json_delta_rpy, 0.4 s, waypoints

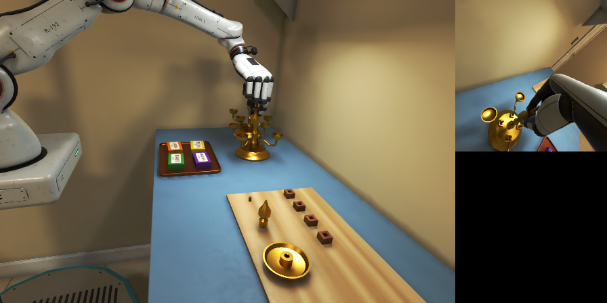R 771 151 174, 1 -6 -100, 38 -92 6, 2, tips 22 48 176, 23 80 178, 9 63 98, -14 59 88, -31 58 80. Base. Camera 393 -678 392, 29 87 -39, 95 -30 5

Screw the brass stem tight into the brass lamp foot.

{"arm": {"position": {"x": 0.5, "y": -0.1, "z": 1.7}, "rotation": {"roll": 0.1, "pitch": 0.4, "yaw": 0.0}, "grip": 0.07, "thumb": {"thumb_x": -2.9, "thumb_y": -4.6, "thumb_z": 0.1}, "index": {"index_x": 2.9, "index_y": 4.2, "index_z": 0.1}, "middle": {"middle_x": 0.0, "middle_y": 0.8, "middle_z": 1.0}, "ring": {"ring_x": 0.0, "ring_y": 0.0, "ring_z": 0.2}, "little": {"little_x": 0.5, "little_y": 0.0, "little_z": -0.5}}, "base": {"forward": 0.3, "left": -0.7, "turn_left": 0.0}}
